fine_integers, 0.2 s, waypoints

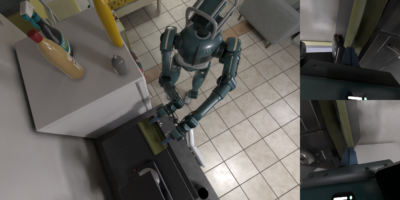R 666 -166 311, 72 -61 -33, 25 -21 95, 2. L 760 -57 310, 73 -55 -41, -33 24 -91, 1. Camera 785 -69 1215, -27 -16 -95, -29 95 -7
66590,-16552,31100,17629,8251,5862,182,75996,-5651,30961,-10359,20507,-13308,148

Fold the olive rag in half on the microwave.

66586,-16552,31091,17644,8257,5860,1382,75990,-5666,30961,-10361,20518,-13298,1348
